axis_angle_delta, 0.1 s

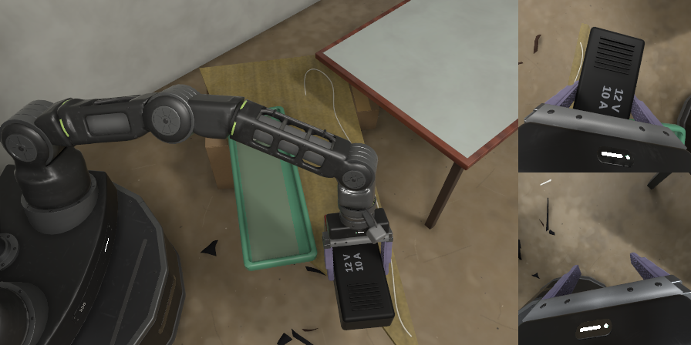R 445 -307 385, 0 0 -100, 0 -100 0, 110. L 719 74 314, 10 -33 -94, -98 -20 -3, 100. Camera 642 -292 1186, -15 56 -82, 99 14 -9

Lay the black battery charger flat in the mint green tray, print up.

right position: 0.0 0.0 0.0; rotation: -0.34 -0.94 0.02 0.1
left position: -1.7 1.9 2.7; rotation: -0.07 -0.54 0.84 0.6; gripper: 8.6
